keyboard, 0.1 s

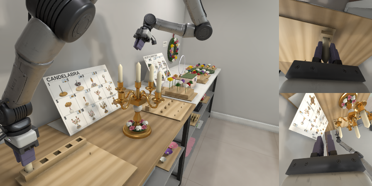R -8 83 1028, -38 82 -42, 74 0 -67, 15. L -358 388 432, 0 100 0, -86 0 51, 20. Base. Camera 473, 1 34 94, 100 -2 0

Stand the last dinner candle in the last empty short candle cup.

L> r4 x5
